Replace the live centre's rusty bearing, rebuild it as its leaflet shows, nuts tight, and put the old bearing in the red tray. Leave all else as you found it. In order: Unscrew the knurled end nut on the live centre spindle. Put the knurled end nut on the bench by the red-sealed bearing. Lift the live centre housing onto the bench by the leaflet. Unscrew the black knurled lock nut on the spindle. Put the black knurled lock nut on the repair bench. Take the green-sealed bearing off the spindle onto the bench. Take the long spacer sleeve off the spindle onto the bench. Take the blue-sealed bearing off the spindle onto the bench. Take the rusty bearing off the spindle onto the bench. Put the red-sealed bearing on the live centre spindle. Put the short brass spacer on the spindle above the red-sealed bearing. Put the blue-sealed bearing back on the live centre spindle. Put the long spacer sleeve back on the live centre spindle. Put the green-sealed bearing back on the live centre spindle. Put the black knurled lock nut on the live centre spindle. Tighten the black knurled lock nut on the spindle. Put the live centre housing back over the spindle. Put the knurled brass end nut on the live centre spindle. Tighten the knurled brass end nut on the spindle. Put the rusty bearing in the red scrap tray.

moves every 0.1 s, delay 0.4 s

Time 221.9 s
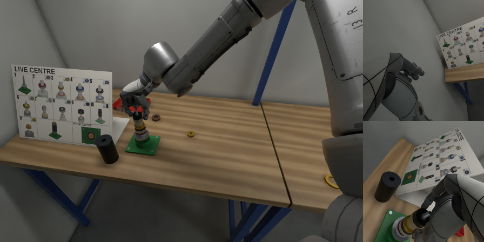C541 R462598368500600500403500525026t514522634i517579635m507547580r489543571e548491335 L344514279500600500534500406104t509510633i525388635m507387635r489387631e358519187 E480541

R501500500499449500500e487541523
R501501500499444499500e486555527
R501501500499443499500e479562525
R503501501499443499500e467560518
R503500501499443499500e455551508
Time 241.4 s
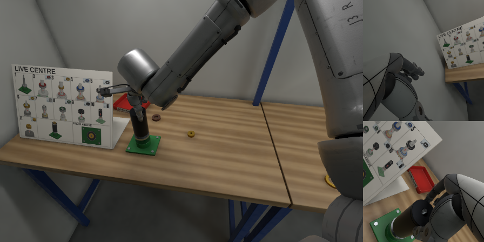C541 R464597367500600500466500594027t515525633i517589634m507548567r489547560e547494337 L345514278500600500534500406104t509510633i525388635m507387635r489387631e359520187 E480541

R502499499t499544480
Rt499544480
Rt499544480
R502501499t498533488i505451486
R502500499t499510498i501485499
Rt500499500i501500500
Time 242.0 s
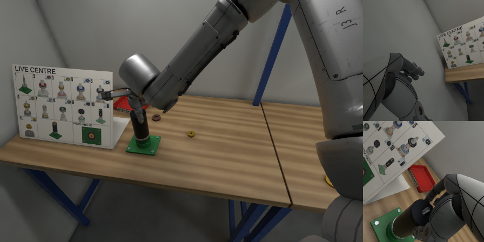C541 R464598368500600501466499594027t515526633i517590634m507548567r489547560e547495338 L345514279500600501534500406104t509510633i525388635m507387635r489387631e359520187 E480541

Ri502501500
Ri501501500
Rt500500499i500501500
R501499499t499498500i500502500
Rt499491500i500506500m500499504r500498504
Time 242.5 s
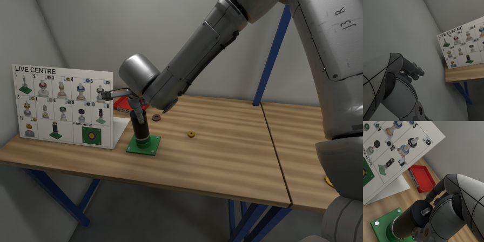C541 R464598368500600501466499594031t514523633i517591634m507548567r489547560e547496338 L345514279500600500534500406104t509510633i525388635m507387635r489387631e359519187 E480541

R501497499t498486501i500509501m500498507r500499505
R501495499t498486501m500498508r500499506
R501492499i499502501m500500507r500499506
R501485499m500501505r500499505
R502477499i500497500m500501504r500498504e501484489
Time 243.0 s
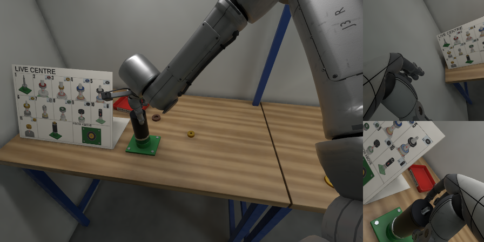C541 R464598368500600501466499594042t513515633i517599635m507547571r489546563e547495338 L345514279500600500534500406104t509510633i525388635m507387635r489387631e359519187 E480541

R503467500i500497500e503478484
R507467502i500497500e508480485
R520490506i500498500e523502502
R535516511i500497500e535524517
R542531513e537530519
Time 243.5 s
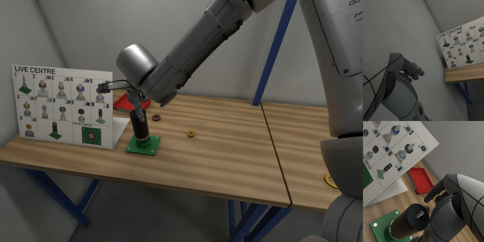C541 R464589368500600501466499594051t511506634i517599635m507547580r489543571e549489333 L345514279500600500534500406104t509510633i525388635m507387635r489387631e359519187 E480541

R541533513e538534518
R539533510e538537516
R539533511
R539534510e536537509
R540535511e537539507
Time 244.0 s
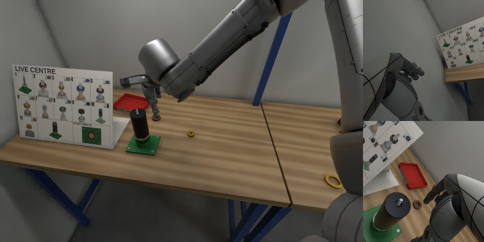C541 R479595373500600501466499594049t511506634i516596635m507547580r489543571e565497338 L345514279500600500534500406104t509510633i525388635m507387635r489387631e359519186 E480541

R541535512
R540534513
R536534511
R531533509
R521528506
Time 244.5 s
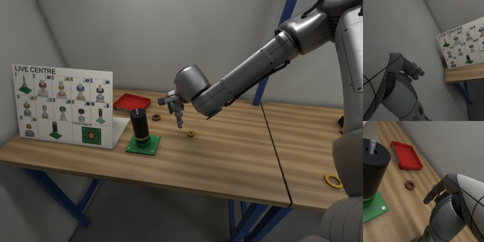C541 R499613379500600501466499594049t511506634i516595635m507547580r489543571e584516342 L344514279500600501534501406104t509510633i525388635m507387635r489387631e359519187 E480541

R511521503e502515503
R504511501
R501503499
hold
R501499499
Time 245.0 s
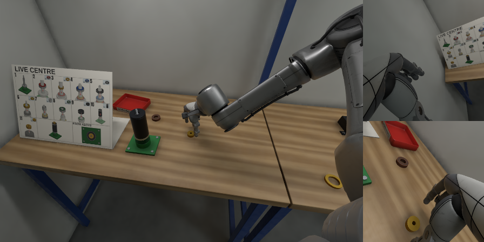C541 R512628383500600500466500594049t511506634i516595635m507547580r489543571e593527342 L344514279500600501534500406104t509510633i525388635m507387635r489387631e358520187 E480541

R501501500
R501506499
R500510499
R500512499
R501511499
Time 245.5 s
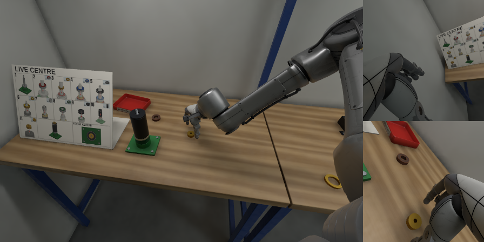C541 R512630384500600501466499594049t511506634i516595635m507547580r489543571e593528343 L344514279500600501534500406104t509510633i525388635m507387635r489387631e358520187 E480541

R501507498
R501502499
hold
hold
R501500500t500501500i500498500
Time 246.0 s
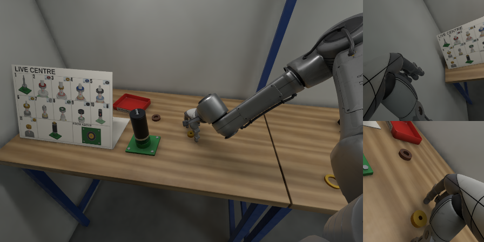C541 R512635383500600500466500594049t511506634i516595635m507547580r489543571e592533344 L344514279500600500534500406104t509510633i525388635m507387635r489387631e358520187 E480541

R501501500t501505500i500494500
Rt501508500i500491500
Rt502510500i500489500
Rt502510500i500488500
Rt502509500i500488500
Rt501508500i500488500
